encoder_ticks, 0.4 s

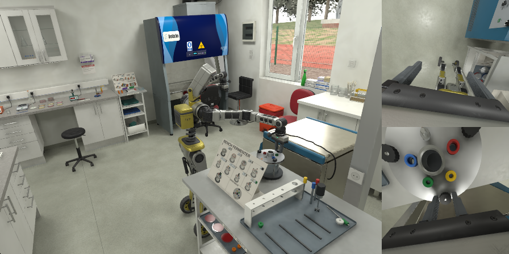R joints 84 16 85 64 98 94 -82, 402 -602 162, 0 0 -100, -6 100 0, 32. L joints 107 39 -74 98 -71 114 -115, 407 165 373, 0 0 -100, 0 -100 0, 110. Torso joints 488. Base. Camera -701 -1733 1004, 34 86 -39, 92 -40 -7
3008,2229,3013,2774,3159,3113,1110,32,3269,2490,1207,3165,1237,3344,744,110,488,0,0,2048

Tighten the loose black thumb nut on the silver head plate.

3001,2228,3006,2775,3169,3117,758,23,3269,2490,1207,3165,1237,3344,744,110,488,0,0,2048
